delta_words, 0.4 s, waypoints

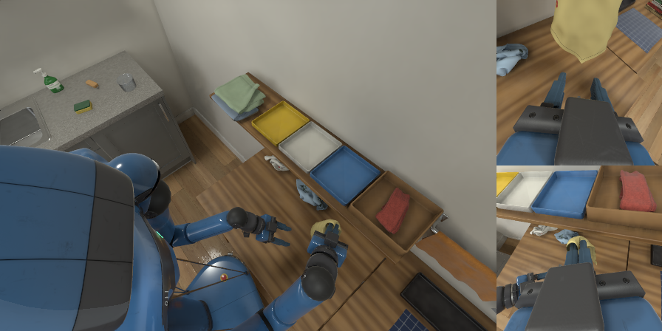R 197 766 243, 40 53 75, 88 0 -47, 6. L 66 970 281, 80 58 -16, -19 0 -98, 50. Base. Camera 1138, -7 84 54, 100 9 0

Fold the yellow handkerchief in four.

R left 2 up 2 away 2 cw 13 close 2 L left 6 down 2 ccw 1 tipright 1 B500500500
